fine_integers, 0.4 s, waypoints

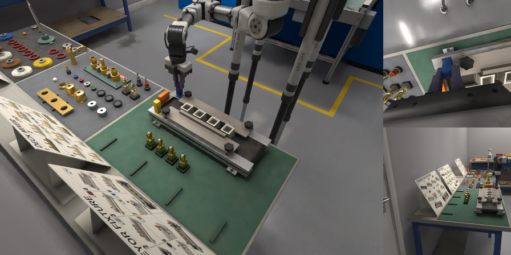R 509 -222 121, 0 0 -100, 2 100 0, 21. Base. Camera 1120 324 715, -54 -42 -73, -61 79 0
50927,-22187,12123,241,31414,30,2075,0,0,0

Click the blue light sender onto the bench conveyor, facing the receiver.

51041,-22191,11091,243,31460,2,0,-38,-38,-1
